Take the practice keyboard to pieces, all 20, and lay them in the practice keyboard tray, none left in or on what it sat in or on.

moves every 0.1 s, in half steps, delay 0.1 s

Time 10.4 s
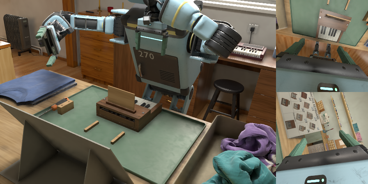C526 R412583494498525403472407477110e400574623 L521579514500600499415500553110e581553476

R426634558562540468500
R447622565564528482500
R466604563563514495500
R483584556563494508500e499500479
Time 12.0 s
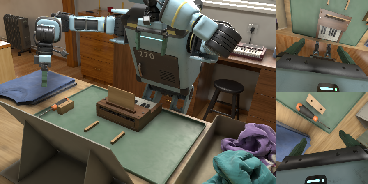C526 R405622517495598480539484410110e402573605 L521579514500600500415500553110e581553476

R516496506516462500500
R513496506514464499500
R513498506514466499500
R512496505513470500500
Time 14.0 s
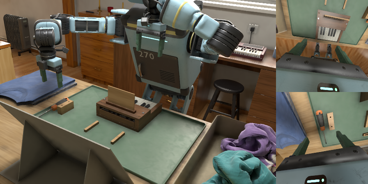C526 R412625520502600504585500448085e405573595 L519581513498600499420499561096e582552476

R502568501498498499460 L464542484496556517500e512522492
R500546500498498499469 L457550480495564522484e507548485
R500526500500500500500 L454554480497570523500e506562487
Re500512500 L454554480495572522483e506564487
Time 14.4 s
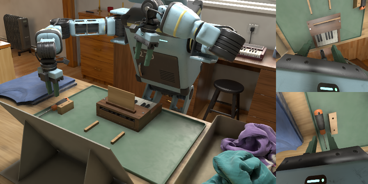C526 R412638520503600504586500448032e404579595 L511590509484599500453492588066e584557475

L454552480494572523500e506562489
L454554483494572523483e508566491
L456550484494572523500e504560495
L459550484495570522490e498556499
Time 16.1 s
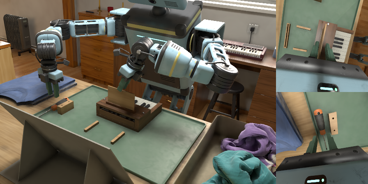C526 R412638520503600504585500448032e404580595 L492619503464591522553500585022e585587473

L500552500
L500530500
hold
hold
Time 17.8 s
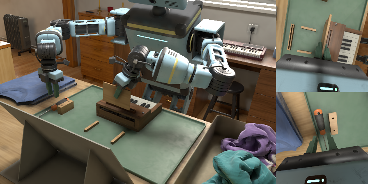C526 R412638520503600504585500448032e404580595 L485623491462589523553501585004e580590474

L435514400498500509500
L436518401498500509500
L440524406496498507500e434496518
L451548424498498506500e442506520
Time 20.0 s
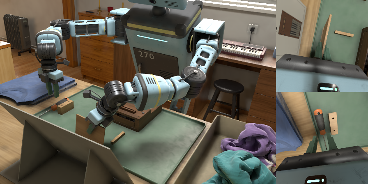C526 R412638520503600504585500448032e404580595 L465643459455587521552507585004e559596481

hold
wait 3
L502500504
L503502505
L505502507
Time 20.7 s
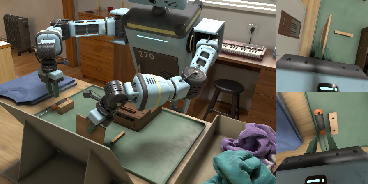C526 R412638520503600504585500448032e404580595 L465643460454586521552507585004e560597480

L505502507
L505502509
L505502509
L506502508
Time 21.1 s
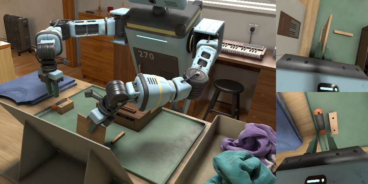C526 R412639520503600504585500448032e404580595 L466643460454586520553509584004e562597480

L506504505505498497500
L507506495511498493500
L507508488513498490500
L506510489510498490500
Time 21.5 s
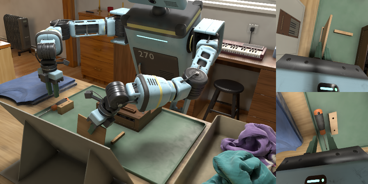C526 R412639520503600504585500448032e404580595 L466644459455586523553505585004e561597480

L504510495505500491500
L503514497499500489500
L501516498495500488500
L499514502493500489500
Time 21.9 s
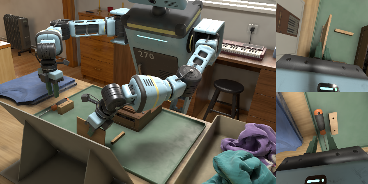C526 R412639520503600504585500448032e404580595 L466645459460588525553500585004e556596482

L499510502496500492500
L499506502
L500504503500500497500
hold
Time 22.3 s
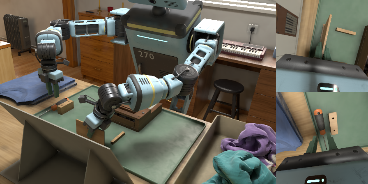C526 R412639520503600504585500448032e404580595 L465647459464590523553500585004e553595484

L502500501
R500504500 L502500501500500500512
R502520501
R503538500500502500500
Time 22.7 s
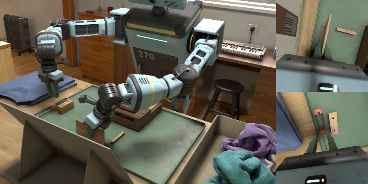C526 R412639520503600504585500448032e404580595 L465647459464591522553500585015e553595484

R503550500
R501554498500502500500
R501548498500502500500
R502536501
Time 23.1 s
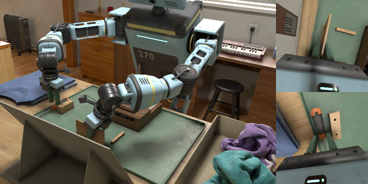C526 R413650520503600504585500447032e405585594 L465647459464591522553500585016e553595484

R502528501
R500524500
R500518500
R500512500
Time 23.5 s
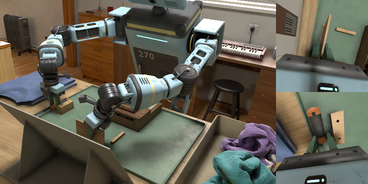C526 R413656520503600504584500446032e406588594 L465647459464591522553500585016e553595484

hold
hold
R500500500500500500468
hold
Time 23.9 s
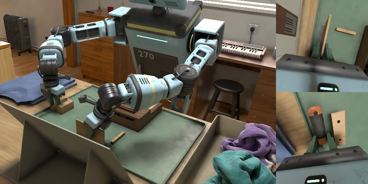C526 R413657520503600504584500446031e406589594 L465647459464591522553500585016e553595484

hold
hold
hold
hold
R500486500 L500478500
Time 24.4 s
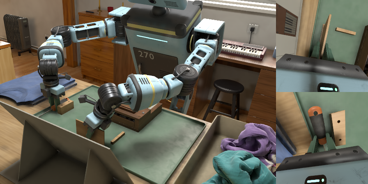C526 R413657520503600504584500446026e406589594 L465647459464591522553500585016e553595484

R500470500 L498454499
R500452500e496472502 L498432499
R502442501 L503424505500500500504
R501416498500502500500 L515416523
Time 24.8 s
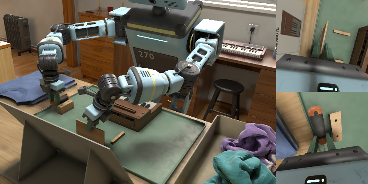C526 R413649520503600504585500447026e405586594 L465637459464591522553500585016e553591483

R508398499501506496500 L531416544502500501508e554470469
R528394497503516487500 L546414561
R552406496506528477500 L555416571503500503507
R576430495508542468500e503482490 L557416578
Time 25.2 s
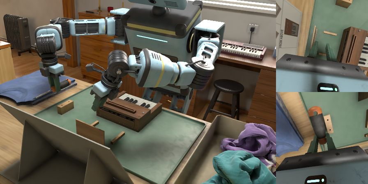C526 R419626520513599505577493437026e405577594 L474616471463590522553501585033e568584476

R590454494510552459500e501494498 L557416578504500501506
R599462493510556454500 L556414580
R600462492510558454500 L556414580503502503506
R601462490510560454500 L556414580e539460493
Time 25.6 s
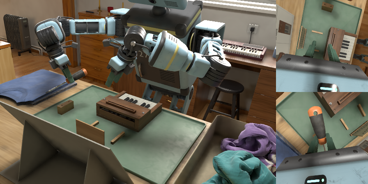C526 R437618519540591502547481414026e405577594 L485600486462589523552500585045e577580473

R601460487510560454500 L553414580504500501504e528454497
R600460489511560452500 L529418581e500452503
R597458486509560451500 L503424578502502501500
R594460487508558452500e492512535 L480448559
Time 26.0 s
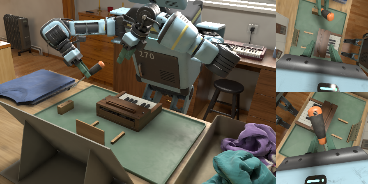C526 R459609517566573485499481402026e403580598 L493583503460589524552500585049e582570473

R588458484508556455500e492504535 L471468538
R575466487507550459500 L480488518503500500500
R563474490505540468500 L493496505
R543482492503528477500
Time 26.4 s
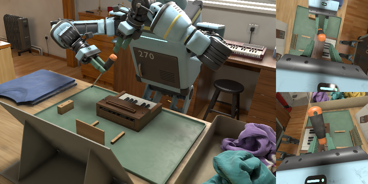C526 R476601515576553462458494409026e402582605 L489577510460588525553500585049e575565475

R528486494501518486500
R511494499501510493500
hold
hold
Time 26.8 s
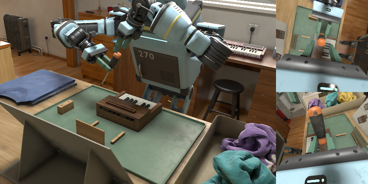C526 R481599514575547453447500415026e402582606 L489577510460588525553500585049e575565475

hold
L497510500497500497500
L493522502
L486534507498500496500
L484542510
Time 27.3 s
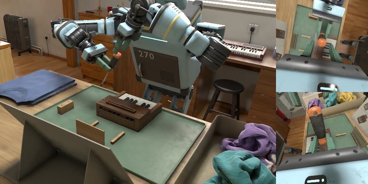C526 R481599514575547453447500415026e402582606 L488579510461589524553500585049e574565475

L481548513500500500500
L480548515
L483542512
L485534509
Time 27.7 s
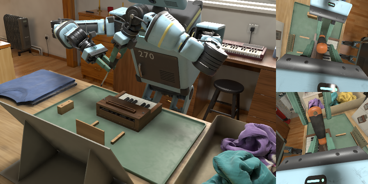C526 R481599514575547453447500415026e402582606 L484590513462589524553500585049e570571475

L493520505
hold
L500498500
L500498500500500500460
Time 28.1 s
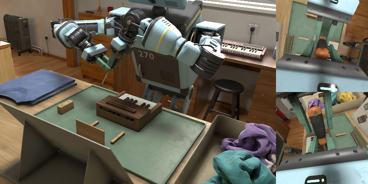C526 R481599514575547453448500415026e402582606 L482593514462589524553500585049e570573475

L500500500500500500460
L500500500500500500460
L500500500500500500490
L500500500500500500490
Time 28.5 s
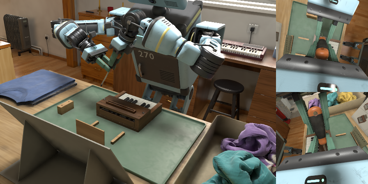C526 R481599514575547453448500415026e402582606 L482593514462589524553500585033e570573475

L500500500500500500490
hold
hold
hold
hold
R500500500500500500524
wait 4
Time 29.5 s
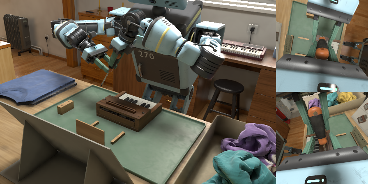C526 R481599514575547453448500415050e402582606 L482593514462589524553500585033e570573475

hold
R495496503
R485490509
R472482518
R457474527
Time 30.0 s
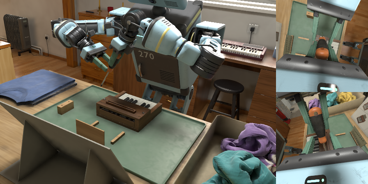C526 R479597515575547453448500415050e401581608 L482593514462589524553500585033e570573475

R440486539503500505500e495488553 L501500498498504499500
R422518550510500513500e496488564 L505500497497510500500
R423562553513500521500e499496561 L512500495494520501500
R438604544518498528500e501508537 L522502489490530500500
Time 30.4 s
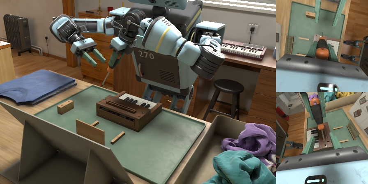C526 R464598524572553455447500415050e400580619 L483593513463590524557501582033e570573475

R458610533518498528500e500512518 L528502484487542500500
R471586520515500520500e501506506 L536502481486554499500
R484550513508500512500e500502503 L542504477483562499500
R492520506 L543504476480564499500
